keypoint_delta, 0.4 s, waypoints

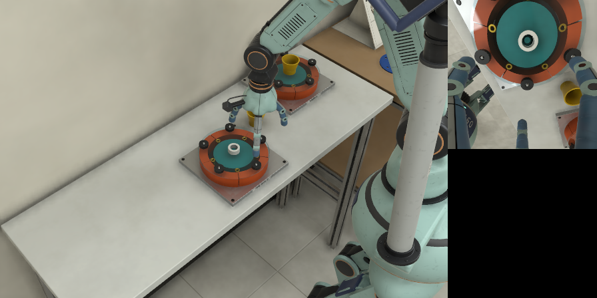R 96 980 1016, 0 100 0, 9 0 100, 142, tips 0 -80 147, 69 40 147, -69 40 147. Base. Camera 1932, 0 72 69, 100 -1 0

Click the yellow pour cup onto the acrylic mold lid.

R501507544503500533497500468t500516500i483490500m517490500 B500500500
